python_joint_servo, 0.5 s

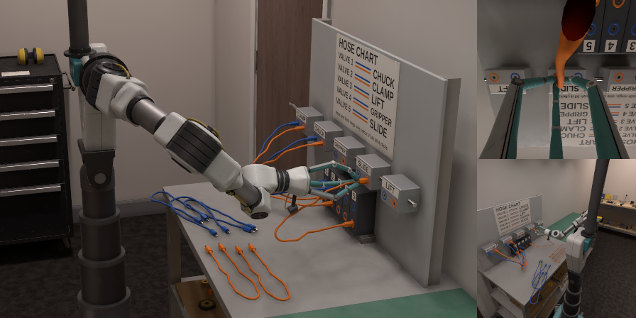R joints 75 72 -119 108 -47 -52 75, 666 -349 214, 99 -1 -13, 7 86 50, 4, tips 0 -7 199, 4 6 200, -10 4 200. Torso joints 456. Base. Camera -233 -2191 1025, 28 90 -34, 96 -29 1
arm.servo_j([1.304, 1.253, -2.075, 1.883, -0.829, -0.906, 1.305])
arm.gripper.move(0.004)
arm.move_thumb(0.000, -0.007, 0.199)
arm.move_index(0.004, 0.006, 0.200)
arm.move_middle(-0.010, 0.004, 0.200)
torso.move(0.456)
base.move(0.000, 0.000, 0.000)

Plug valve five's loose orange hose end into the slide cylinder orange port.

arm.servo_j([1.304, 1.255, -2.075, 1.886, -0.830, -0.907, 1.304])
arm.move_thumb(0.000, -0.004, 0.200)
arm.move_index(0.014, 0.012, 0.198)
arm.move_middle(0.005, 0.001, 0.197)
